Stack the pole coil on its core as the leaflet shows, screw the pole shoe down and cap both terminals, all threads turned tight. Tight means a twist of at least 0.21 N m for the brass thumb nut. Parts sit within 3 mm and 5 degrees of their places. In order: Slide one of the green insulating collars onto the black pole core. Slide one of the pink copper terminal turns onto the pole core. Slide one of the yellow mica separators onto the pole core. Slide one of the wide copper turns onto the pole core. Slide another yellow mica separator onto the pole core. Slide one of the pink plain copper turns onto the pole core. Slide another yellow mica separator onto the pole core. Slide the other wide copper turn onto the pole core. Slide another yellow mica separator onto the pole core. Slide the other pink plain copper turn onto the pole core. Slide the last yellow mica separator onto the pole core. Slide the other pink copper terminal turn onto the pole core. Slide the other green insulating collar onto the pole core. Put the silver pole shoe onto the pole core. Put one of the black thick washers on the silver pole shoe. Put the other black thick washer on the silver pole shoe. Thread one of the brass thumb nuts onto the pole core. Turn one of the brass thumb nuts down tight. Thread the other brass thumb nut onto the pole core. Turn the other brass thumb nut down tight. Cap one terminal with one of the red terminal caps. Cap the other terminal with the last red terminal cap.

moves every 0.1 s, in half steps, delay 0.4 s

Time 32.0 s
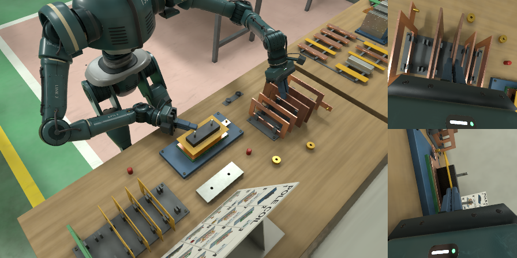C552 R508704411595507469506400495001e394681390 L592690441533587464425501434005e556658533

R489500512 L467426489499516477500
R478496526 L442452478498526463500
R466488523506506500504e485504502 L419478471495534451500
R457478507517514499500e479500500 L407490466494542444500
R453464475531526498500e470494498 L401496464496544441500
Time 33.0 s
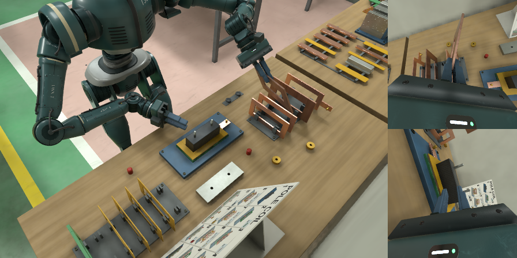C552 R494696406586520453502407464022e387680390 L561666430558552437420553471005e557655533

R464482399559548493500 L393536461495544437500e483540477
R467492399559548496500 L389540463495542437500e480542474
R467496399559548496500 L389544466495542439500e478540473
R468498400559548496500 L389546466495542439500e480536469
R468498400559548496500 L408552472495534448500e480532472
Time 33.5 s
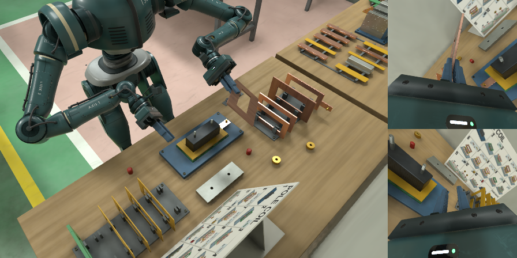C552 R484688379562548438472440425022e382672386 L532674419546518413456590496005e553665527

R470498401559546493500 L438558480496524465500e479530481
R473504412555542495500 L470554489496512480500e484524491
R477510426546536496500 L490542496
R486510450531526498500 L500524500
R492506479514512499500 L503512500
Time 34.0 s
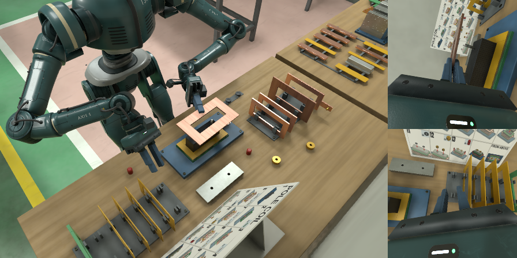C552 R476687354541576449439482423022e382665382 L509688412521501402496600501005e547675520

L502504501
R499500502 L502502501
hold
hold
R500500500
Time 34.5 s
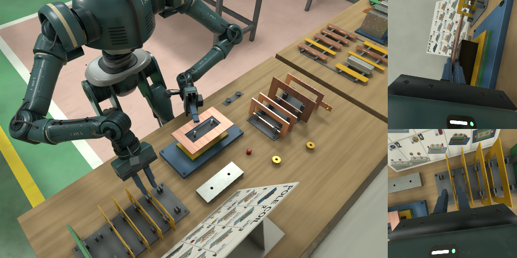C552 R473689343534586463425501434022e385664381 L508696411520500402499600500005e545678520

hold
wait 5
R505516494 L500498503
R512530486499500502500 L499500504495500496500
R512534486 L500504503
R511528488500500500478 L500506500
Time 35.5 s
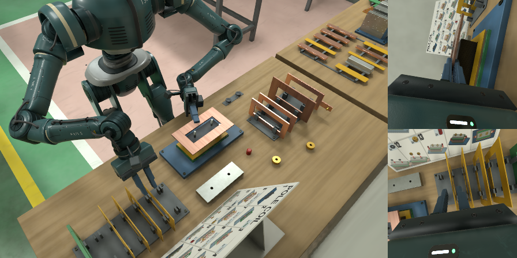C552 R473689343534586462425501434022e385664381 L508696411520500402499600500005e545678520

R507520492 L499508502496500499500
R504512495 L499508502
L500510500497500497500
R500502500 L500508500
hold
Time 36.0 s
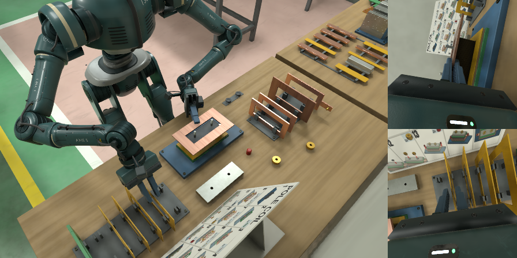C552 R476697340533586462425500434004e388667382 L508699412520499402500600499005e544679521

hold
hold
R500494500 L500502500500500500500
R500486500 L498508499503500500500
R500468500 L498514499509498502500
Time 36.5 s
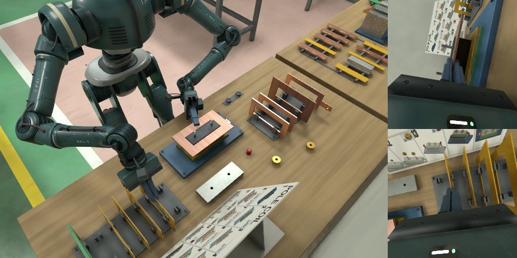C552 R476697339533586462425500434001e388667382 L508700412520499402501600499005e544680521

R502452501498500499500 L501520498513498506514
R502434504496498499500e503472487 L501514498509500505508
R505428512492494501500 L500506500504500501500
R515450537473480503500
R528484562454466504500 L497500503e501498496
R536502577441460504500 L488496514e499500502
